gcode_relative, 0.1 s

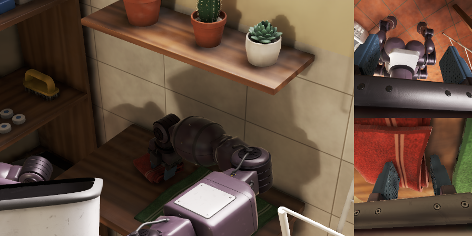R 799 -321 830, 16 11 -98, -79 -59 -19, 49. L 530 6 902, 0 0 -100, 0 -100 0, 94. Camera -579 -221 1988, 81 -9 -57, -12 -99 -2

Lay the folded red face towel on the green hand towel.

T1 G91 G1 X-2.0 Y-1.5 Z0.4 A-0.1 B-0.3 C0.0 S56.5
